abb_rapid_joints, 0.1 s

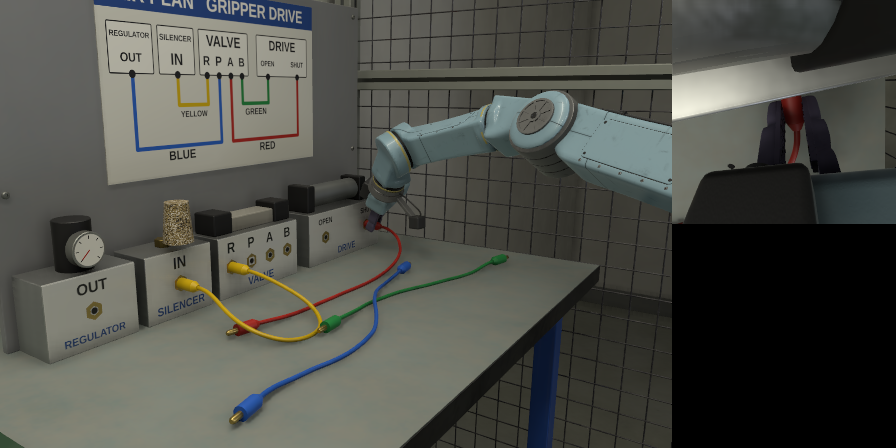R joints 34 75 34 34 -59 51 -28, 805 -358 55, 48 -27 -83, 1 -95 31, 15. Torso joints 535. Base. Camera 140 681 324, 58 -79 -21, -81 -59 0
MoveAbsJ [33.7,75.0,34.1,34.4,-58.9,51.3,-27.6], vmax, fine, tool0;
g_MoveTo 15.2;
Set_torso [535.5];
Set_base [0.0,0.0,0.0];

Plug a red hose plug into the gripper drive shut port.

MoveAbsJ [33.9,74.7,34.0,35.3,-58.9,50.9,-27.1], vmax, fine, tool0;
g_MoveTo 28.4;
